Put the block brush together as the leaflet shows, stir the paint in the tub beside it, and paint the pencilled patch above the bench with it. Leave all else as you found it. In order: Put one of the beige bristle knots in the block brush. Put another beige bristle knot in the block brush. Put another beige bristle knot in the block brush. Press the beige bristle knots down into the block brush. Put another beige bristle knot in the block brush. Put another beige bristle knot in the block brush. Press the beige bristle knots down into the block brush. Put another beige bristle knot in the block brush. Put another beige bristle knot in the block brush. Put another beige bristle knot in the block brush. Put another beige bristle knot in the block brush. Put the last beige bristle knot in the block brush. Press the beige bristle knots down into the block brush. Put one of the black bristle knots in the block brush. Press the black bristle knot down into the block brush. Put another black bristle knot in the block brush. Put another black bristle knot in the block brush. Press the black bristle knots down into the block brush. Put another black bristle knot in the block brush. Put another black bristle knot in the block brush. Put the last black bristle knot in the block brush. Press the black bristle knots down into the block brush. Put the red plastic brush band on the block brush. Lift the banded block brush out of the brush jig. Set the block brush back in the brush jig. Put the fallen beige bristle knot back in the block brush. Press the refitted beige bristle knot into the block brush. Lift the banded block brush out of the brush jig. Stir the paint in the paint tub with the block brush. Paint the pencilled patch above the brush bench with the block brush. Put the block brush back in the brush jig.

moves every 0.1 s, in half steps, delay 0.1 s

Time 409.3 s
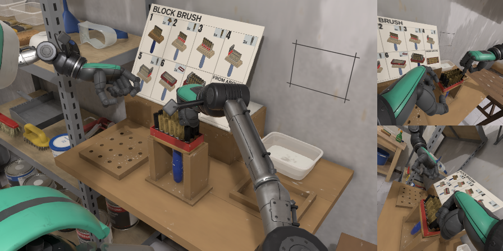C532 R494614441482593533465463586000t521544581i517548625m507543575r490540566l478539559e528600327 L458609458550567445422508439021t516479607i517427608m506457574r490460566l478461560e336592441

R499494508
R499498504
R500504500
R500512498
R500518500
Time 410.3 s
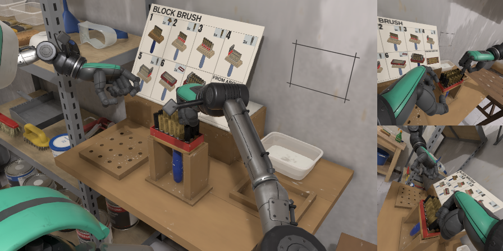C532 R494614442482592535465461585000t521544581i517549625m507543575r490540566l478539559e527601327 L458609458550567445422508439021t516479607i517427608m506457574r490460566l478461560e336592441

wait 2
R500512502
R502490500i500499500
R507464493i500498499e504476499
R516438482 L500498500
R527432462
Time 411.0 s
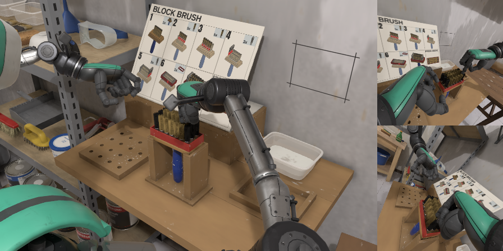C532 R495609441482593532465463586000t521544580i517546624m507543575r490540566l478539559e528597327 L459609459550567445422508439021t516479607i517427608m506457574r490460566l478461560e336592441

R532442453
R524464469
R511488489
hold
hold
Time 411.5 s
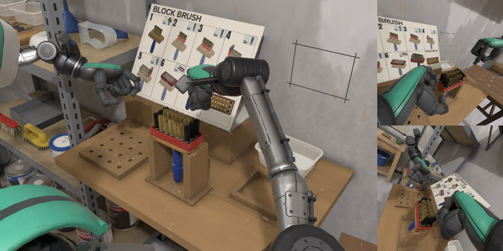C532 R500599434482593532464463586000t521544580i518545624m507543575r490540566l478539559e530594322 L459609458550567445422508439021t516479607i517427608m506457574r490460566l478461560e336592441

hold
R500498500t505505503i498514504m499500505r500500501
Rt519520508i497550503m498511531r500499515l500499506
Rt529535507i503578490m497554551r497525547l497506528
Rt530543498i507583470m498598530r493576548l487541544
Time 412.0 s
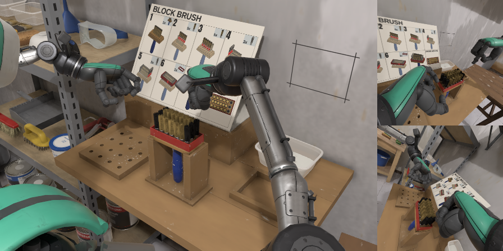C532 R500599434482593532464463586000t532554587i515573629m505546593r490538574l478538563e530594322 L459609458550567445422508439021t516479607i517427608m506457574r490460566l478461560e336592441

Rt519543485i507555469m499599496r493599520l480576525
Rt507530483i508525480m501562476r495583485l484577498
Rt498516488m501516488r499532485l495542487
Rt496504497i504497502m501496503r500508493l500514490
Rt502497502i500473513m500477513r501490507l501500499
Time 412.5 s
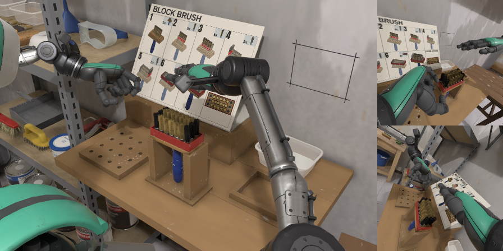C532 R500599434482593532464463586027t558604574i526641600m504649606r483639603l459617591e530594322 L459609458550567445422508439021t516479607i517427608m506457574r490460566l478461560e336592441

Rt502496504i497450510m500455512r503469511l504486507
Rt505494504i497447498m500446502r503450506l507465508
Rt506495504m501457493r503453496l507459502
Rr502472493l505468494
Rt503498501i500496498r501489496l502483494
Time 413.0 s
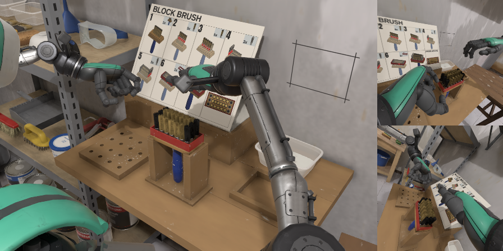C532 R500599434482593532464463586000t561598578i523584607m504591615r486591611l466586598e530594322 L459609458550567445422508439021t516479607i517427608m506457574r490460566l478461560e336592441

Rr500495498l501493496
Ri500499500
R503494494501502508500
R509490489502506516500
R514486484505508522500
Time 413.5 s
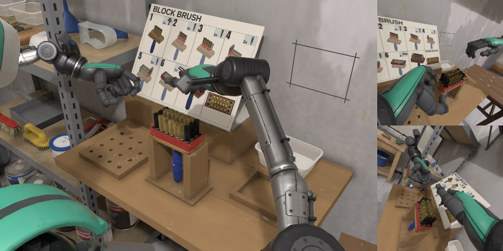C532 R500599434481593533466462586000t564596579i523580605m505584611r487578606l468569591e530594322 L459609458550567445422508439021t516479607i517427608m506457574r490460566l478461560e336592441

R516486482505508524500
R516482482506510528500
R516482482504512530500
R518482482504512530500
R518484482506512529500e501506462
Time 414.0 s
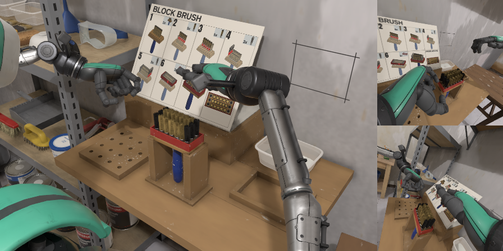C532 R504594430464585539483453586000t564596579i523580605m505584611r487578606l468569591e530597314 L459609458550567445422508439021t516479607i517427608m506457574r490460566l478461560e336592441

R517484480506512531500
R519484477506512533500
R519482477506512533500
R517484480506512531500
R516484480506512529500
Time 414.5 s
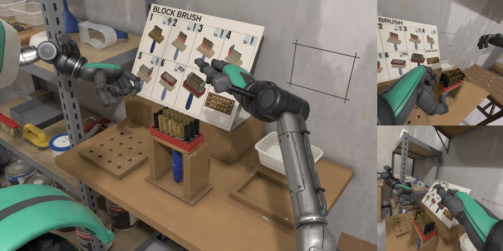C532 R508589424445567550510446584000t564596579i523580605m505584611r487578606l468569591e530600301 L459609458550567445422508439021t516479607i517427608m506457574r490460566l478461560e336592441

R516484482506512529500
R516484482504510528500
R514486484503508526500
R510488485505508524500
R511490489505508520500
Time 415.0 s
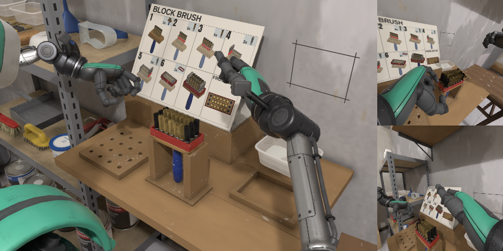C532 R512584420435549558531448579000t564596579i523580605m505584611r487578606l468569591e528601293 L459609458550567445422508439021t516479607i517427608m506457574r490460566l478461560e336592441

R505494493
hold
hold
hold
R500498500 Lt500500501i500499502m500500501
Lt501505508i499492510m499499512r500501505l501501501
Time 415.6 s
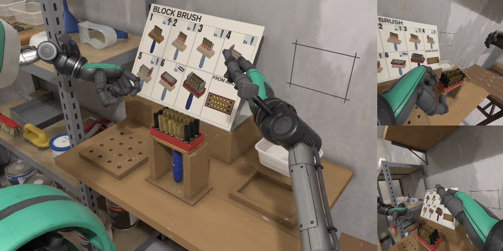C532 R513583419434544561537449577000t564596579i523580605m505584611r487578606l468569591e528601292 L459609458550567445422508439021t516479607i517427608m506457574r490460566l478461560e336592441

Lt501516516i501480517m498489532r500499524l502503513
Lt501527515i502474514m498461547r498473550l499491538
Lt498528508i504479506m498441538r495446551l493459547
Lt498519501i504490501m499448519r497436530l491438531
Li503495500m500475503r500455507l494445507
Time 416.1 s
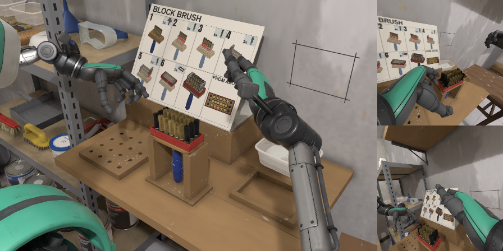C532 R513583419434544561537449577000t564596579i523580605m505584611r487578606l468569591e528601292 L459609458550567445422508439086t517507624i519399625m504412625r487426622l475441606e336592441

Li501496500m501490500l499473495
Lr501493499l500488494
R500500502501502504500 Lm500496500
R503500510500508516500
R507502519502514528500
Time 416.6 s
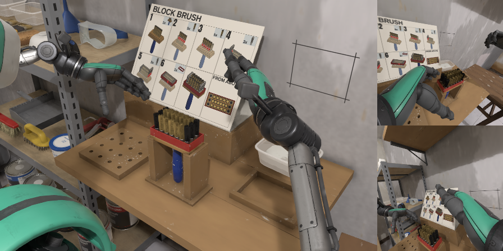C532 R513583419434543562539449577000t564596579i523580605m505584611r487578606l468569591e528601292 L459609458550567445422508439096t516512623i521394624m504394625r487393622l471396603e336592441

R509502521504516534500
R511504519505514536500
R510502517507514535500
R510500515507512537500
R510498513509512537500
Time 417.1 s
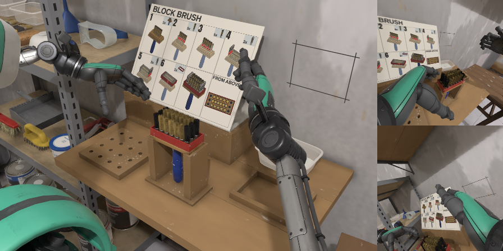C532 R516582425433519572562462568000t564596579i523580605m505584611r487578606l468569591e527603292 L459609458550567445422508439096t516512623i521394624m504394625r487393622l471395602e336592441

R511498511511510535500
R511498507511510535500
R510498503513508537500
R508498501515508536500
R510498499515506536500
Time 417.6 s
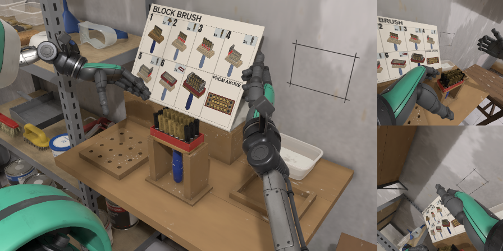C532 R519581427438489577578479560000t564596579i523580605m505584611r487578606l468569591e525610294 L459609458550567445422508439096t516512623i521394624m504394625r487393622l471395602e336592441

R509496495515504534500
R509496493517504534500 L504496499502500502500t499492502i500508502m500503500r500503499l501502501
R511496491519504534500 L520484495510496513500i500509502m500505500r500505499l501503502
R511496489519502534500 L535472491517490524500m500505500e541478523
R512496484521500534500 L545466488524488527500t500497500m500505500r500505500
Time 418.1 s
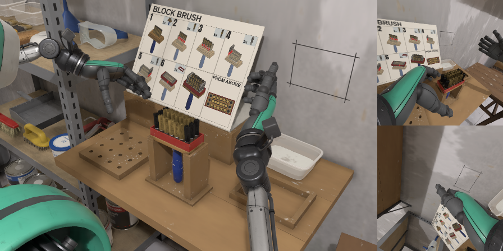C532 R522579425450457575584498555000t564596579i523580605m505584611r487578606l468569591e515628298 L462607458546574451423505437090t515505625i521402626m504398625r487398621l472398603e341590444

R512496480523500533500 L547468488526488529500t501500500i500499500m500501500r500504500l500503502
R510500481523500533500 L549478488524488529500t500494501i500503500m500502500l500504502
R507498479523498533500 L551480487524488527500t500499500i500500499m500503500l500501501
R507498477524496531500 L552484485524488529500t500495500i500502500m500502500l500501501
R507498473526496529500e414554536 L554488483524488529500t500490501i500504501m500504501
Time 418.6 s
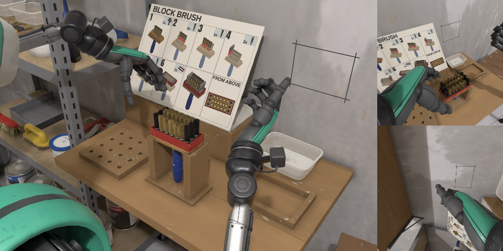C532 R525577419465432565582511556000t564596579i523580605m505584611r487578606l468569591e500643303 L473602456530591471429501430083t515501625i521404625m504402625r487402621l472401605e356585449

R506500471526496529500 L554496481524488529500t500502499i500499500m500501500e596460506
R506502469526494529500 L552504479524490529500t500505499
R506500467528494529500 L548512482524490529500
R506502467528492527500e411524542 L544528484524490527500
R504504467529492524500 L537548487516492518500
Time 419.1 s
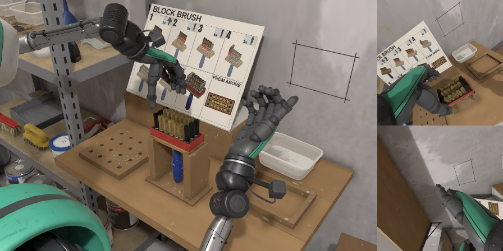C532 R528577410482412545576517563000t564596579i523580605m505584611r487578606l468569591e478654312 L486603452506600493436499423085t515503624i521403625m504403625r487402621l472402605e381576450

R504506465529492524500e426510532 L529566488509496511500
R501504464531490524500e442504516 L517572494e520520497
R499508460531490522500e451502508 L507564495
R498508456531490520500e454500504 L502538498
R499508460529490518500e462498499
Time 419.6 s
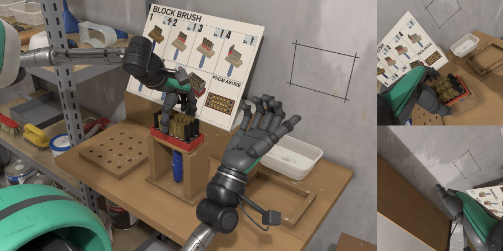C532 R529579400500402518566514574000t564596579i523580605m505584611r487578606l468569591e460656319 L491619450499600500438499421085t515503624i521403625m504403625r487402621l472402605e392579448

R499504476520494512500
R499502492
hold
R500500500
L500502500
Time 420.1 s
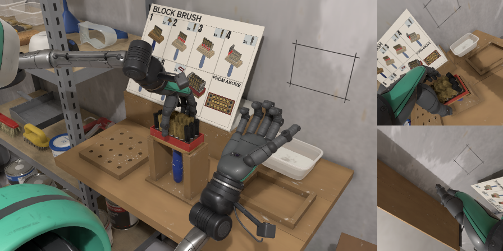C532 R529580395506400507563510577000t564596579i523580605m505584611r487578606l468569591e454656319 L491620450499600500438499421085t515503624i521403625m504403625r487402621l472402605e391580449

L500516502
L500532502t500496500i500504500m500504500r500504500
L500534502t500494500i500505500m500505500r500506500l500501501
L500526500t500497500i500502500m500501500l500502501
L500516498t500490501i500505501m500503500l500505502
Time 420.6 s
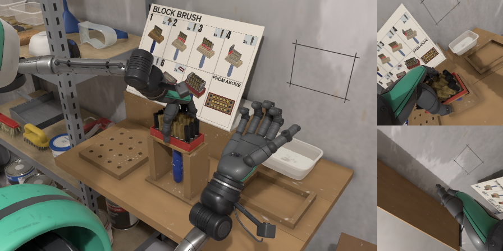C532 R529580395506400507563510577000t564596579i523580605m505584611r487578606l468569591e454656319 L491626451499600500438499421076t515499624i521407625m504407625r487407621l472403606e391583449

L500508498t500499500i500501500m500501500l500502501
Li500502500m500502500l500502501
L500500500t500502499i500498499r500501500l500501501
Lt500495500i500504500m500506500r500507500l500508502
Lt500489500i500510500m500512500r500512500l500511501
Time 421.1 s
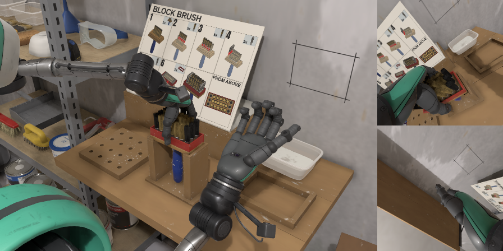C532 R529580395506400507563509577000t564596579i523580605m505584611r487578606l468569591e454656319 L491627450499600500438499421072t515496624i521409625m504409625r488409621l472410609e391583449

Lt500494500i500513500m500512500r500511500l500506501
Lt500496500i500505500m500505500r500505500l500504500
Lt500501500r500500501l500502500
Lt501484499i500505500m500503500r500501500l500504500
Lt502470495i500514498m500507498r500504500
Lt503461491i500519497m500510498r500505499
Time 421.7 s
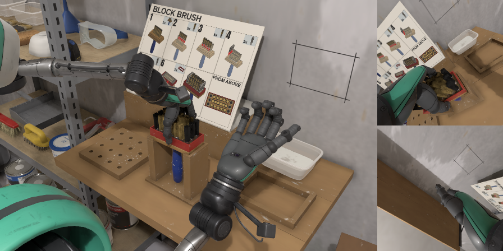C532 R529580395506400507563509577000t564596579i523580605m505584611r487578606l468569591e454656319 L491627450499600500438499421056t516489624i521418625m504418625r487418622l472420609e391583449

Lt502466492i500518497
Lt501468493m500511498l500503500
Lt501472495i500515498m500510499
Lt500477496i500513499m501508499r500504500
Lt500481497i500511499m501507499r500503500
Lt499485498i500509499m500506499
Lt499487499i500507499m500505499r500502500
Lt499488499
Lt499486498
L500494498t500482498i500509499
L500486498t500481498m500506499
L500474500t500480498i500510499
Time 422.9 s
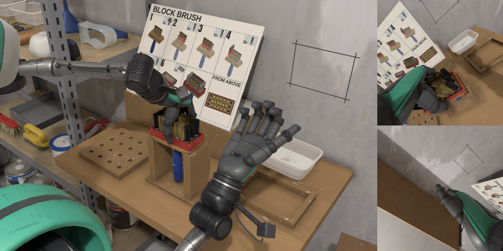C532 R529580395506400507563510577000t564596579i523580605m505584611r487578606l468569591e454656319 L491627450499600500438499421055t515489624i521419625m504419625r487419622l472423609e391583449

L498466500r501503500
L488460487
L474454469
L460454455500500498500e474476505
L453454448497500496500
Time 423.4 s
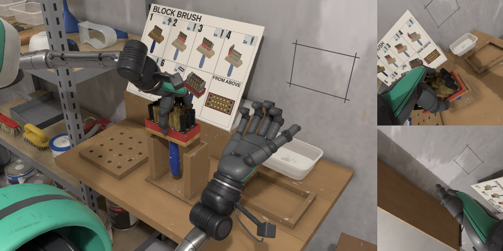C532 R529580395506400507563509577000t564596579i523580605m505584611r487578606l468569591e454656319 L487617445500600500438500421055t515489624i521419625m504419625r488419622l472423609e388579449

L460462457491500489500t500482498
L475472475483500478500
L482482488476500473500
L485484492474500471500
L485484492476500471500
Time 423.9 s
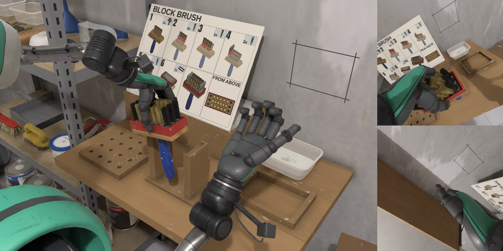C532 R529580395506400507563509577000t564596579i523580605m505584611r487578606l468569591e454656319 L481610438516598487438500421055t515489624i521419625m504419625r488419622l472423609e378580451

L487482490476500471500e439518498
L489482491476500471500
L489480493476500469500
L491484495476500469500
L494480497476500469500
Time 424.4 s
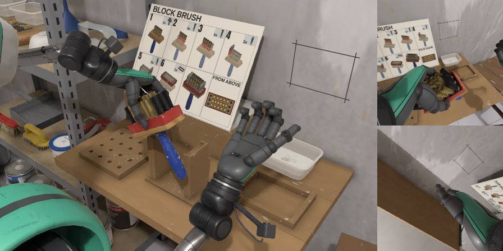C532 R529580395506400507563510577000t564596579i523580605m505584611r487578606l468569591e454655319 L478605435542585467438499421055t515489624i521419625m504419625r488419622l472423609e363586450

L494480497476500471500
L495480495476500471500
L497480496476500471500
L498480498476500469500
L498482500476500469500
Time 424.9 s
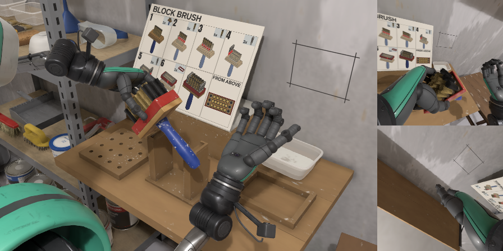C532 R529580395506400507563509577000t564596579i523580605m505584611r487578606l468569591e454655319 L478600434562561450438499422055t515489624i521419625m504419625r488419622l472423609e351591448

L500484500478500469500e472510490
L502482500478500471500
L504482499476500471500
L506482501476500469500
L506486501476500469500t502482498i499509500m501506499r500502499
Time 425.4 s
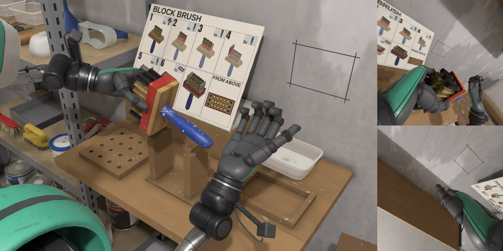C532 R529580395506400507563509577000t564596579i523580605m505584611r487578606l468569591e454656319 L479594434574531441438499422055t515489624i521419625m504419625r488419622l472423609e345594445

L508484501476500469500
L510484501476500471500
L506488501483500478500
L502494502492500489500
L500496500t502481498i500510499
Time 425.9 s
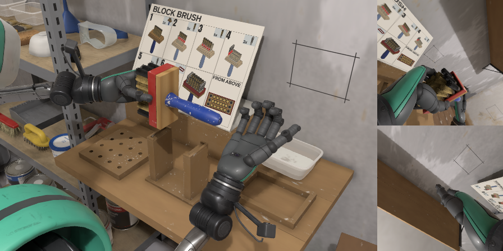C532 R529580395506400507563510577000t564596579i523580605m505584611r487578606l468569591e454656319 L481589434578501437437500422055t515489624i520419626m504419625r488419621l472423609e345603443

hold
hold
L503498496
L526496480
L549494461
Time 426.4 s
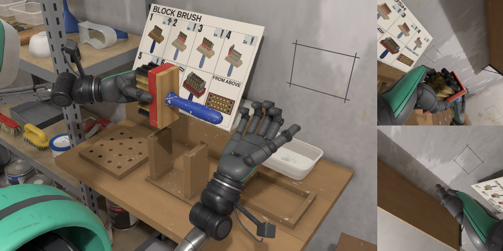C532 R529580395506400507563509577000t564596579i523580605m505584611r487578606l468569591e454656319 L482589434578501438438500422055t515489624i521419626m504419625r488419621l472423609e346605443

L562496451
L564496449e582558491
L560496452
L553498457
L538506469
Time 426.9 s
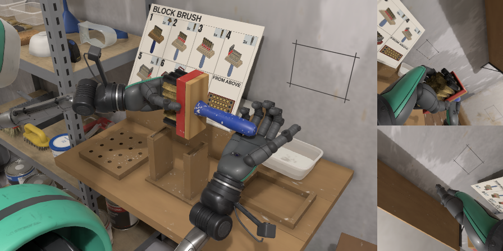C532 R529580395506400507563509577000t564596579i523580605m505584611r487578606l468569591e454656319 L498589421578501437437500422055t515489624i521419626m504419625r488419621l472423609e365619442

L522512481
L509510491
hold
hold
Rt500500501
hold
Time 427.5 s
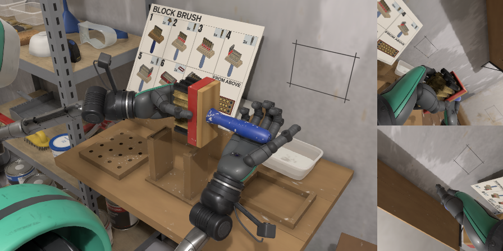C532 R529580395506400507563510577000t565596579i523580605m505584611r487578606l468569591e454656319 L502590418578501438438500422055t515489624i521419626m504419625r488419621l472423609e372624439

hold
Rt497501500 L498504498
Rt499500500i500493496m500492496r501492496l501493497 L496508497
Ri500487493m500486492r501487492l502489494
Ri500488493m500486492r501487492l501489493
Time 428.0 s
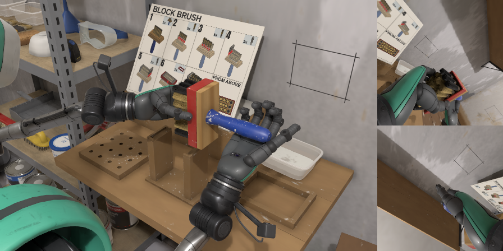C532 R529580395506400507563510577000t563597580i523579604m505582611r487577605l468567590e454656319 L502592417578500438438500422055t515489624i521419626m504419625r488419621l472423609e371625438

Ri499489492m500487491r500488491l501491492
Ri499490491m500489490r500490490l501493491
Ri500491490m500490489r500491490l501494491
Ri500493490m500492489r501493489l500500501
Ri500495490m500494489r500494489
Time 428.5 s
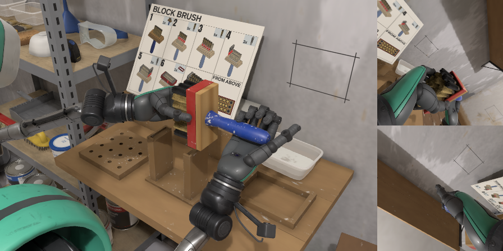C532 R529580395506400507563509577000t565595580i522559589m505560593r487556588l471553578e454656319 L502592417578501437437500422055t515489624i521419626m504419625r488419621l472423609e371625438

Ri500494490m500493488r501494489
Ri500494489m500493488r500494488
Ri500494489m500493488r500501501l500501500
Ri501500500m500498497r500499500l500499499
Ri500500499r500500499
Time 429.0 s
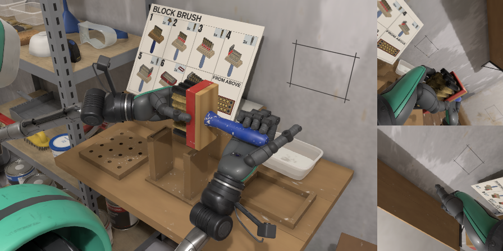C532 R530580395506400507563509577000t566595580i522551575m505551577r488549577l470554581e454656319 L501592418578501437437500422055t515489624i521419626m504419625r488418621l472423609e371625438

Ri500500499m500500499r500500499l500499498 Lt504481498m500506499r499502501
Ri499500498m500500499r500499498l500498498
Ri500500498m500500498r500499498l500498498
Ri500500498m500500498l500498498
Rl500498498
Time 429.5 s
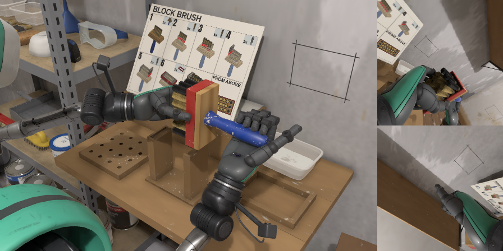C532 R530580395506400508563509577000t566595580i522551575m505550576r488549577l470552578e454656319 L501592418578501437437500422055t516489624i520419626m504419625r487419622l472423609e371624439

Ri500499497m500499497r500499497
hold
Rm500499497l501499499
Ri500499497m500499497r500499497
Rl500499499 Lt501481498r500503500
